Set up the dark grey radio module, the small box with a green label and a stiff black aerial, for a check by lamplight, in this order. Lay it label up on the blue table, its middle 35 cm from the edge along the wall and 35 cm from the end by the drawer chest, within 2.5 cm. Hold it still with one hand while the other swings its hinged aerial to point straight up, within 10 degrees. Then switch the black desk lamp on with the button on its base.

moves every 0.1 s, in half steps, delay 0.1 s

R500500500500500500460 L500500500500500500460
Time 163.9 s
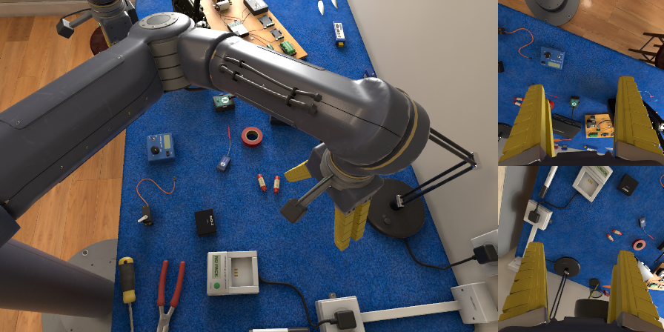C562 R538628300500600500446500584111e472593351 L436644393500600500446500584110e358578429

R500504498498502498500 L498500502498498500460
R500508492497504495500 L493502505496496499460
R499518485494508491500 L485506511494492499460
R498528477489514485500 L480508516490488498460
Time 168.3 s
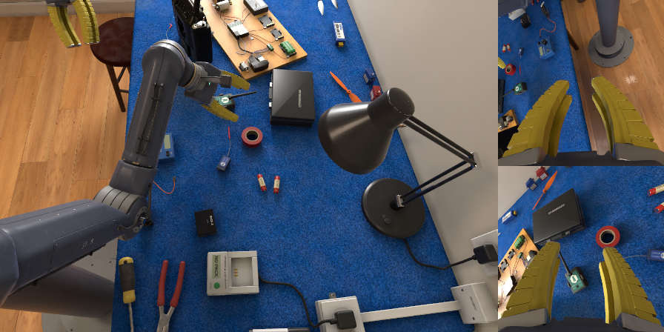C562 R500675393569571515472545415071e438669309 L394658425521576438404527501037e303595431

R462508525475470491500
R462510525475470491500
R462510525475468491500
R462508525475468491500
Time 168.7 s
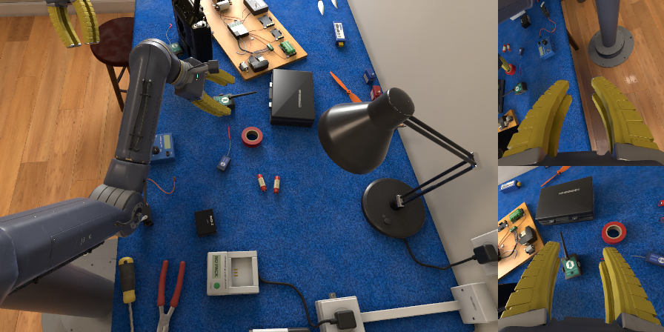C562 R492677398570570517494530405071e436668310 L394658425521576438404527501037e303595431

R460508525476470489500e499498506
R460508527476470489500
R463508523476472489500
R467506520479474492500
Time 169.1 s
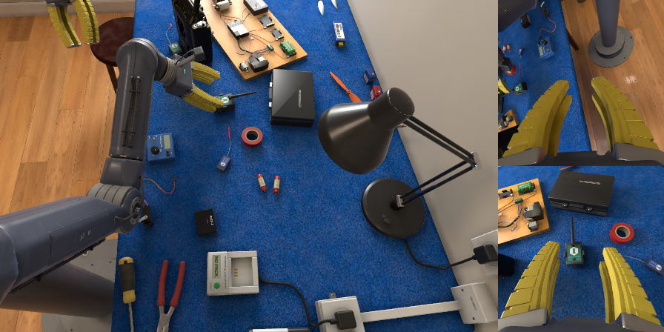C562 R484678404571568520517512402071e435668311 L394658425521576438404527501037e303595431

R474504517485480495500
R484502511489486496500
R491502506
R495500503
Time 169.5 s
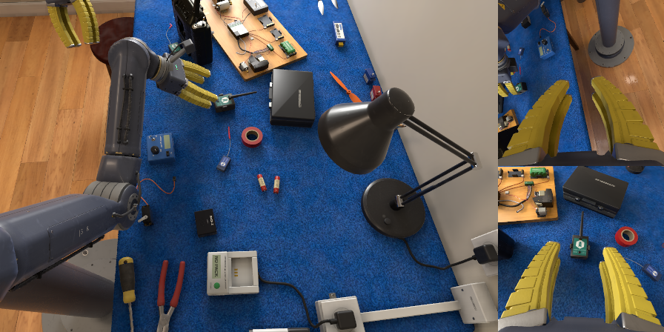C562 R479679407571567522529500404071e433667312 L394658425521576438404527501037e303595431

hold
hold
R502502498
R506508501
R510516502
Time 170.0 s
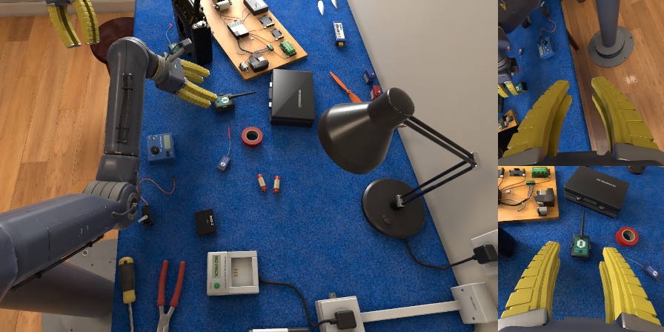C562 R479679407571567522529500404071e433667313 L394658425521576438404527501037e303595431

R515530505
R521542506
R527548507
R525546505e522500494
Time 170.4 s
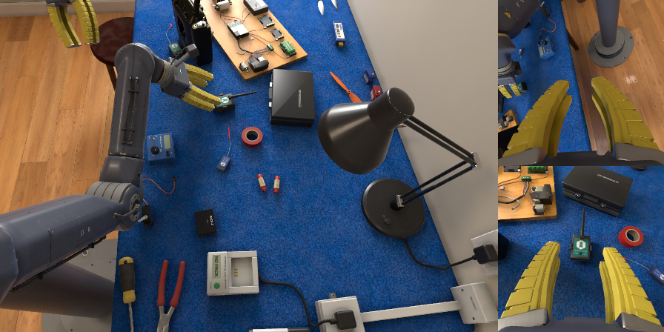C562 R482685408571567521529500404071e435667312 L394658425521576438404527501037e303595431

R522540504
R516530503500500500460
R507520504500500500460
R504510503500500500460
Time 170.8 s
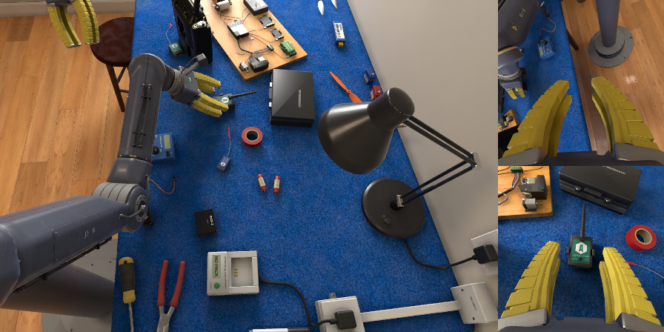C562 R487693409571567521529500404071e438667312 L394658425521576438404527501037e303595431

R502506500
R502502500500500500460
R500500500500498500460
R500498500500498500460
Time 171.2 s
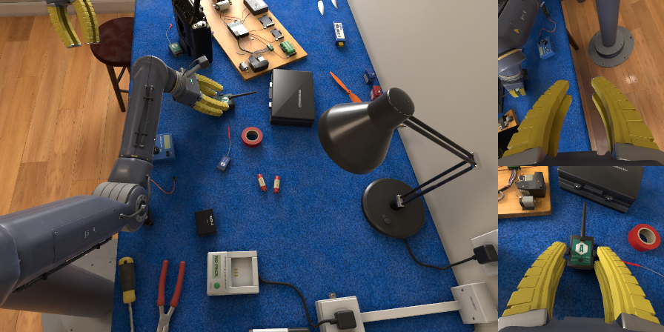C562 R487695409571567521529500404045e438667312 L394658425521576438404527501037e303595431

R500500500500500500490
R500500500500500500490
R500502500500500500490
hold
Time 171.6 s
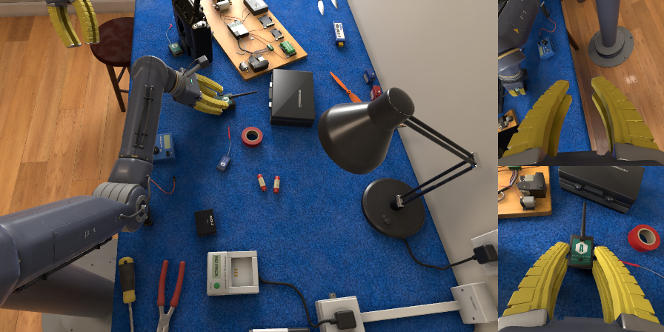C562 R487694409571567522529500404042e438667311 L394658425521576438404527501037e303595431

hold
R500490498
R503476496
R505456495
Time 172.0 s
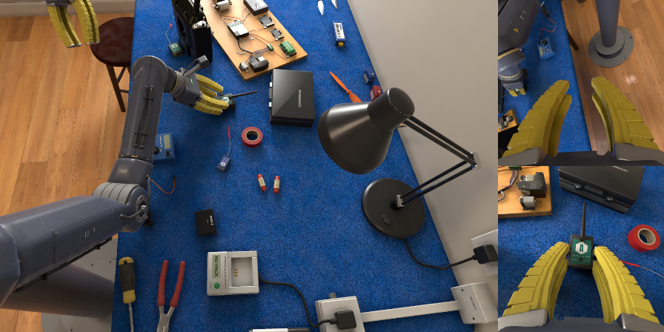C562 R487694409571567522529500404042e438667311 L394658425521576438404527501037e303595431

R505444493e509496504
R504450493e509494506
R503464495e507496505
R502482498
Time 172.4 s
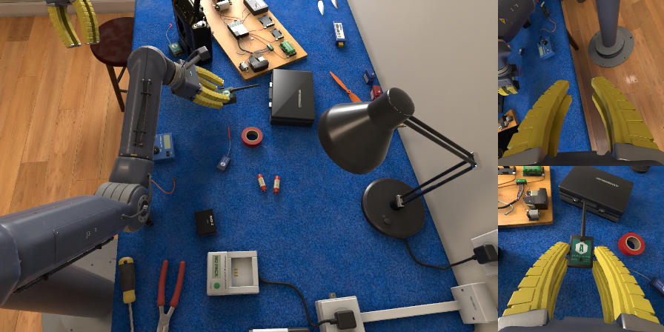C562 R488684408571567522530500404042e439667312 L394658425521576438404527501037e303595431

hold
hold
hold
R507496504503498496500
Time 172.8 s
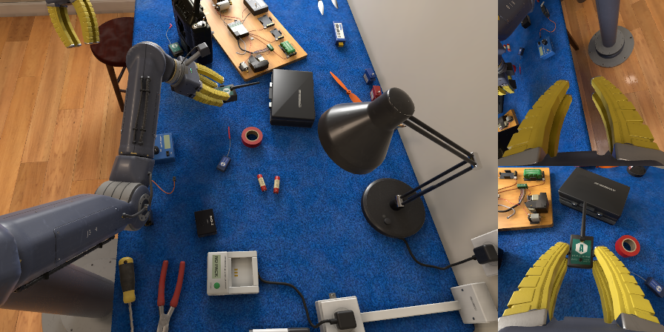C562 R488682408571567522529500404042e440666312 L394658425521576438404527501037e303595431

R519494506505496493500
R537490509507492487500
R551488512510486482500
R564482515513482474500
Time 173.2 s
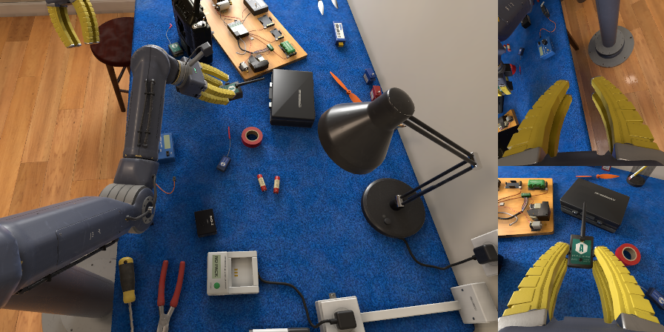C562 R493681409575561526533501406042e442667311 L394658425521576438404527501037e303595431

R571480512518480471500
R573480511518476471500
R572480506518474471500
R571480500516474473500e576500438
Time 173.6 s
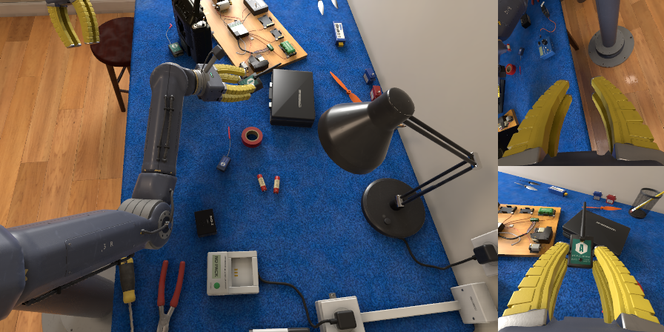C562 R508677412580542543547503412042e453668303 L394658425521576438404527501037e303595431

R568482495516472473500
R565482491515470474500
R558484485515468476500
R553486478512466480500
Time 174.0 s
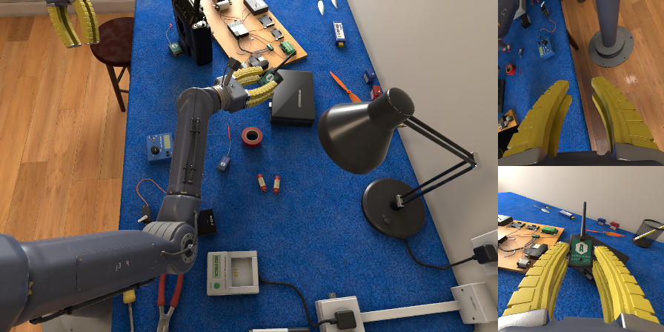C562 R522673410576522562563501422042e467667290 L394658425521576438404527501037e303595431

R548488473510464482500
R543488468507462483500
R536490464505460485500 L502500498
R533494460502458488500 L512502492496498499500
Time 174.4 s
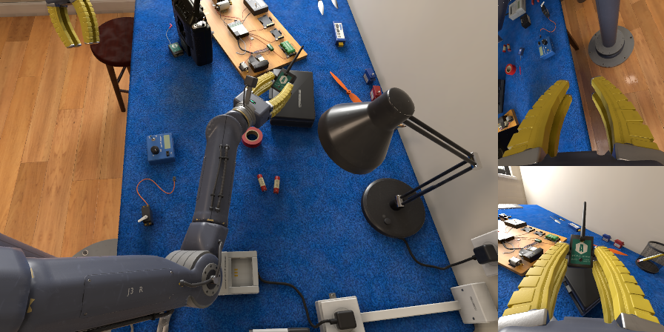C562 R531670405560509579580496440042e480664275 L394658425521576438404527501037e303595431

R529496459502458492500 L524504484493494496500
R525498456499458494500 L542508472489490492500
R523498454497460493500 L559512461484486489500
R524502452493460493500 L578516448478482487500
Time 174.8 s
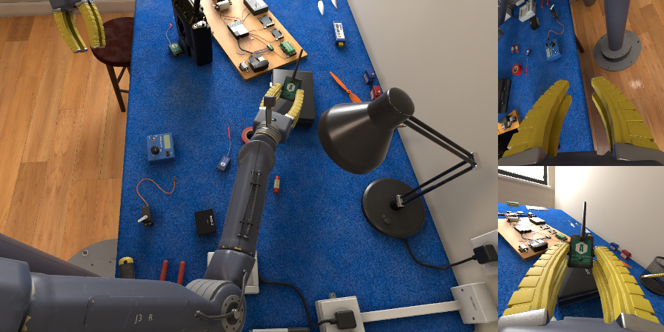C562 R536669396536506593593491465042e492658260 L400659420526571435405530495037e305598431

R520504451491460494500 L589518442474478487500
R520504449491460494500 L594516437472476486500
R518506449489460494500e532466474 L596516438472474486500
R517508446485460493500e533464480 L598516438472474488500
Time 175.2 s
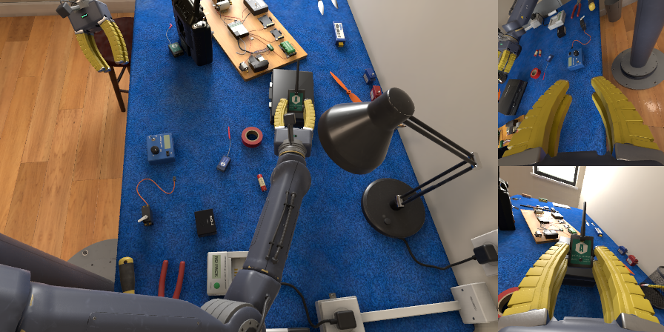C562 R540670386509510599599485492042e500650251 L419663408542556428410535475037e312609429

R517510444483462493500e531464486 L598518438473474491500e537580469
R518512442483464495500e528466491 L598516440473472493500e540584463
R514516440481464494500e529462496 L598516440471472494500e542588455
R513514437479464492500 L598516440470472496500e546584452
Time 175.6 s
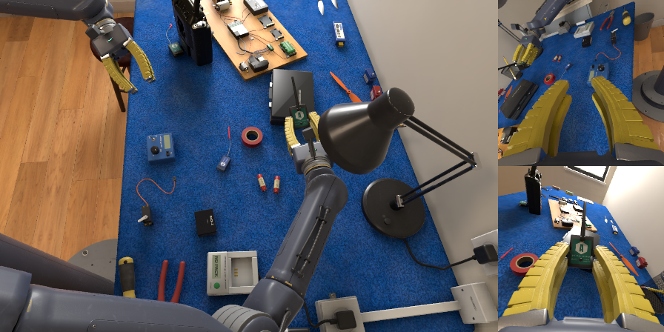C562 R543673375485522596596481520042e505643247 L438666395557539428418533452037e320623423

R511516435477464491500 L600516440470474498500
R509516433477466491500 L599516442471474500500
R510518431477466491500 L599516442473474503500
R506520430477466493500 L600514440473474505500
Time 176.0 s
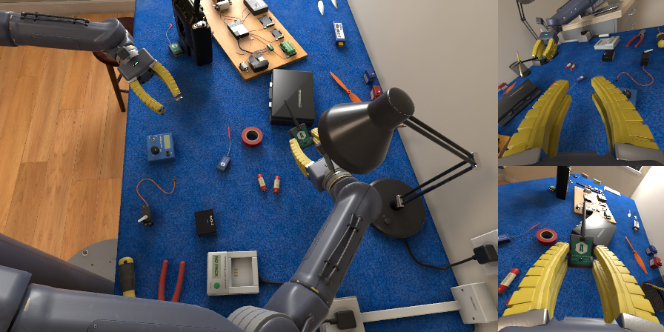C562 R545676361464537586587481545042e512634246 L459669383569524432428520434037e332638413

R506520430475466493500 L599516442474474507500
R502520429475466493500 L599516442478474510500
R502520427475466493500 L597516442482474511500
R501522425475466493500 L598516440485476511500
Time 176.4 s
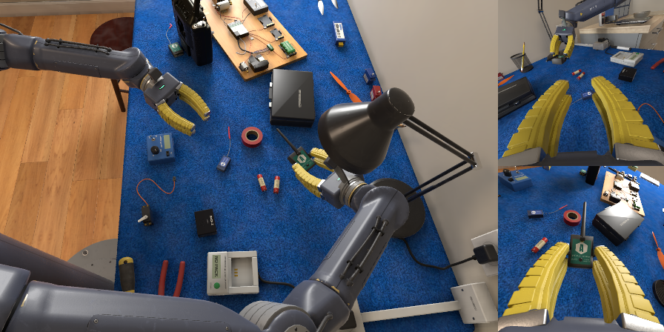C562 R546680347449552568574486566042e516627248 L479672371579518441440504420037e345646404

R501522425475468493500 L598520440491478515500e586488478
R499528433477472493500 L598520440497482516500e596466489
R499532443480476496500 L593522441503484517500
R498538459486480497500 L589524440511488516500
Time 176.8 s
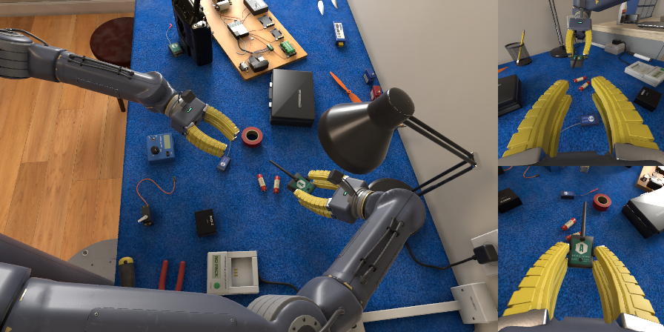C562 R546685332439564547558495581042e519622250 L498676358584522451451493413037e362645398

R497538473490486498500 L583524443515494517500
R498534487 L569522451517498516500
R499526496 L554518462518500514500
R498518502 L536512474513500509500
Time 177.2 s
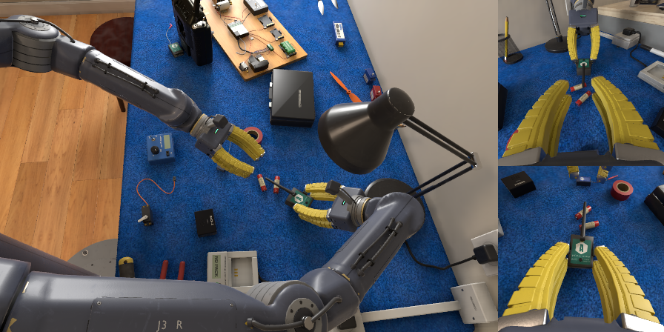C562 R546692327436567538551500586042e519623255 L514681346583535457455497411037e384632394

R500510502 L524508484509500506500
R502504500
L505500497502500502500
hold
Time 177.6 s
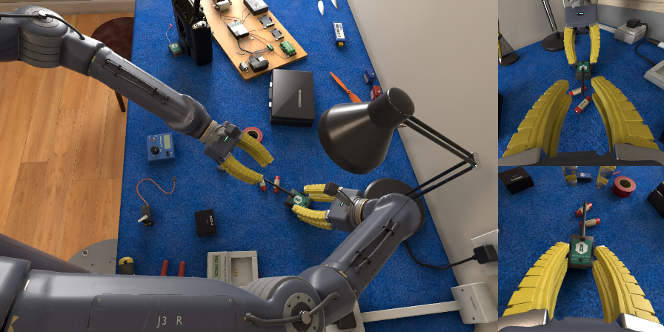C562 R546694327436567538551499586042e518625257 L518683343582540459455500411037e394625391

hold
L507506497500500500491
L514512493
L525522487
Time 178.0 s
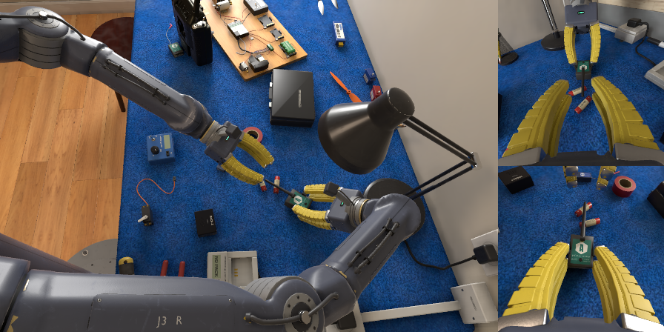C562 R546694327436567538551499586042e518625257 L519683343582540459455500411037e394625391

L533526486
L534528484500498500500
L529524487500498500478
L520516490
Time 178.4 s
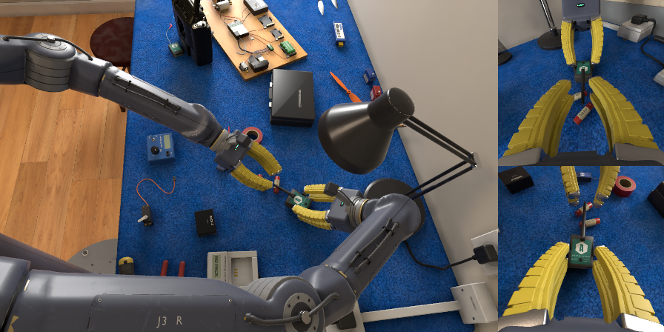C562 R546694327436567538551499586042e518625257 L525688340581540458455499411027e397632381

L511510494
hold
L502502500
hold
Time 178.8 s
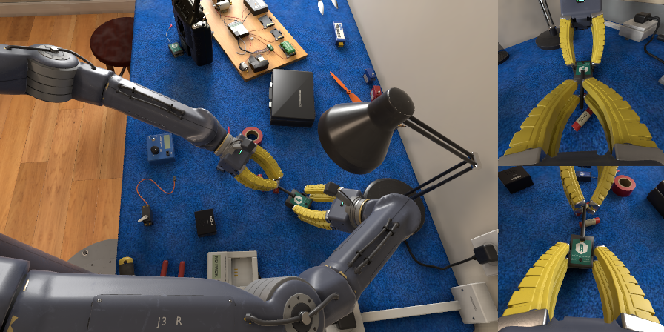C562 R546694327437567539552500586042e518625257 L527690339582540459455499411007e399635375

L502502500500500500497
L502502500500500500505
hold
L502500500
L502494500
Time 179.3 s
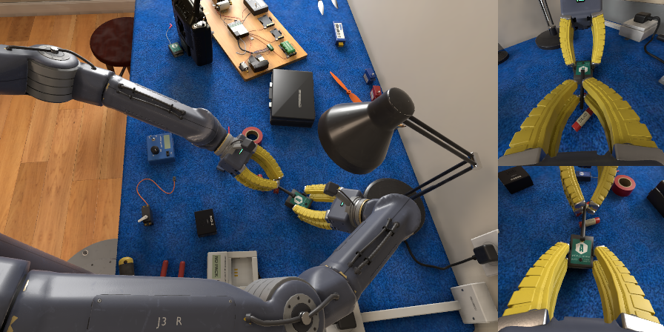C562 R546694327437567539552500585042e518625257 L527690339581541459455499411007e399635375

L504488499500498498500
L507476497499498496500
L509466496497496495500
L513458494497496493500
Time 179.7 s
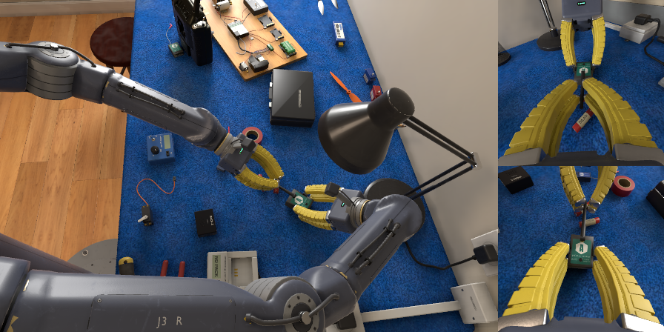C562 R546694327437567539552499585042e518625257 L528688339582540459456500410007e400633376

L518456489497496493500
L523458486497496493500
L527464485497494493500
L530470484497494493500
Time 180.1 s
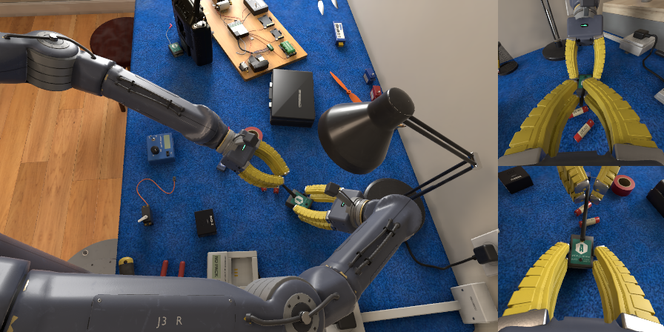C562 R546694327437567539552500585042e518625257 L530680337585536461458499409007e402628379

R496500501500498500500 L532476484499494494500
L532480484499494494500
L529488485499492494500
L525494487
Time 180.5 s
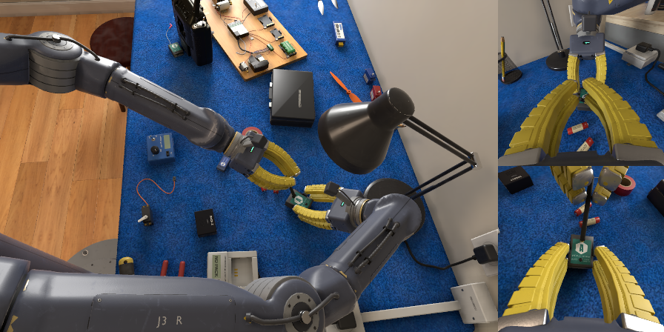C562 R546694327437567538552500585042e518625257 L536674334587532464462500408007e406626375

L522496490499494496500
L516500493
L511500496
hold
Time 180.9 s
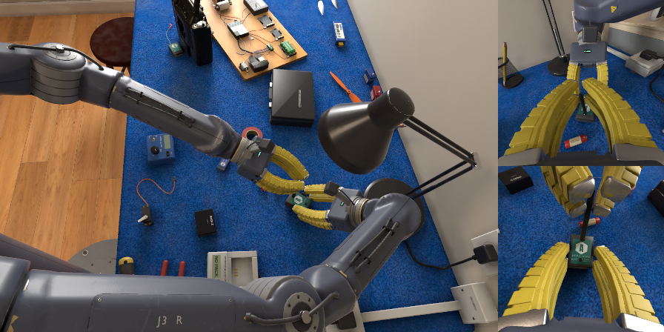C562 R546694327437567538552500586042e518625257 L541673331590530467465500406007e408628369

hold
hold
L500502502500498500533
hold
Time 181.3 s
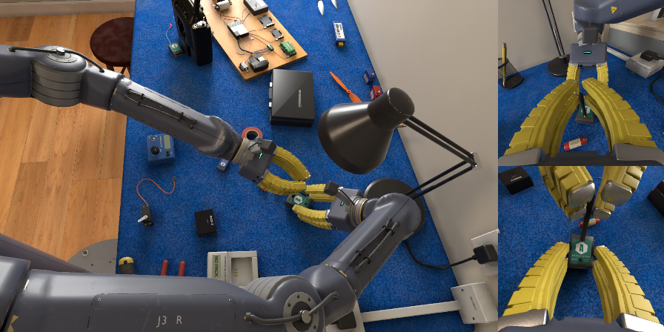C562 R546694327437567538552500586042e518625257 L541673331590530467465500406006e408628368

hold
hold
hold
R500500500
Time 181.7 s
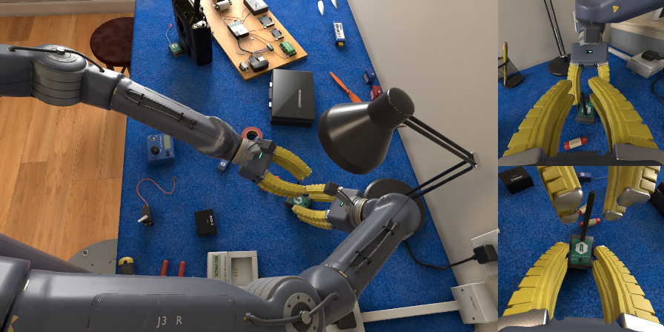C562 R546694327436567538551500586042e518625257 L541673331590530468466500406034e408628368

hold
L500500500
R500500500500500500528
hold
hold
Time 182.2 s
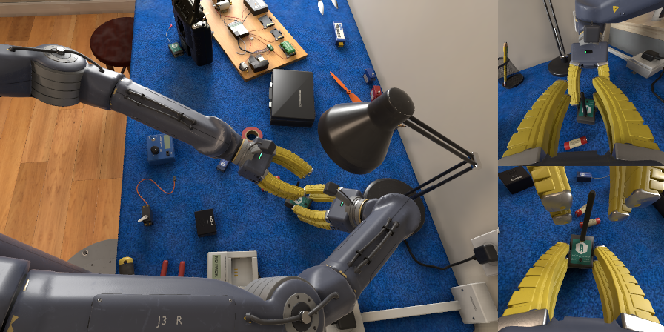C562 R546694327436567538551500586043e518625257 L541673331590530468466500406041e408628368

hold
hold
hold
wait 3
L496498501
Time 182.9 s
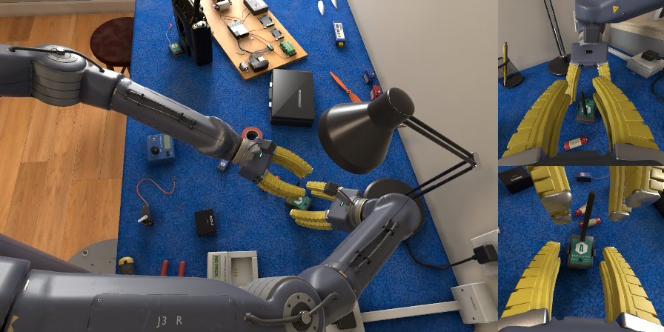C562 R546694327436567538551500586071e518625257 L541673331590530468466500406041e408628368

L491496504500500500539
L478492510
L462486515
R502496500 L441482521
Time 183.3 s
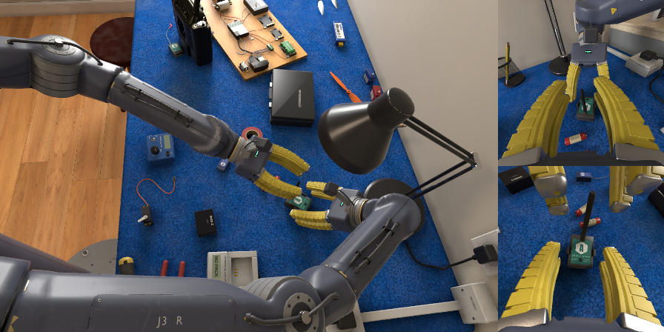C562 R546694327436567538551500586071e518625257 L538672332590530468466500406051e408626372

R505488497 L425478526498502500500
R512476492 L415478530
R518464489 L414478532500502500500
R525456489500502500500 L430482523
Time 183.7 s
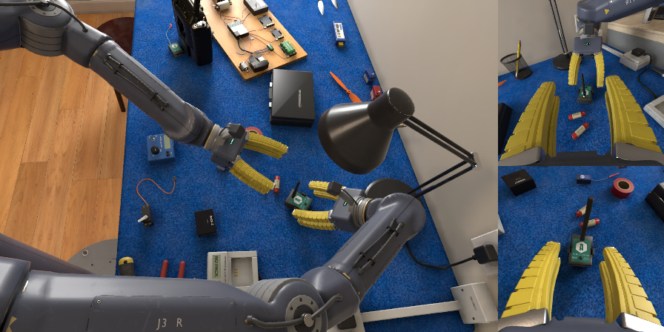C562 R548691326437567538551500586071e519623256 L523668338590529468466500406081e401615390

R527458487500508502500 L454488515
R531466488501518504500 L478494506
R535476491501526504500e499500473
R536486493501532504500
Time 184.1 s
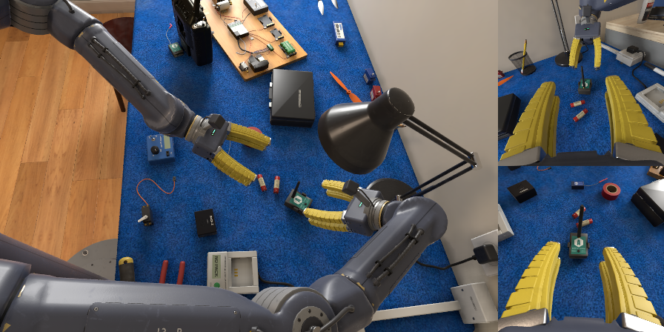C562 R553683323439566544559501581071e521619253 L514665341590529467466500406081e395609399

R536492493501536504500 L500500500
R538494491501538506500
R538496491501540506500e490510457
R538494493503540505500e489512453
